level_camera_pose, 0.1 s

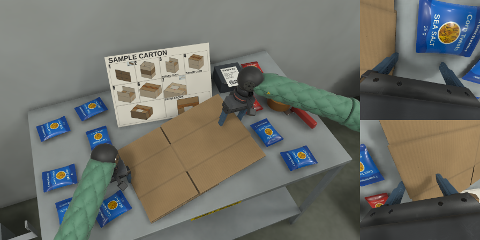R 210 986 749, -20 97 -10, -87 -22 -44, 80. L -228 1098 522, -1 100 0, -89 -1 -46, 107. Base. Camera 1110, 1 80 60, 100 -2 0
R553746437480597490413478456080 L443774380499600500411499454107 B500500500

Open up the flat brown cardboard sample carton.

R550746435477597488414474456075 L445775381500600500411500454110
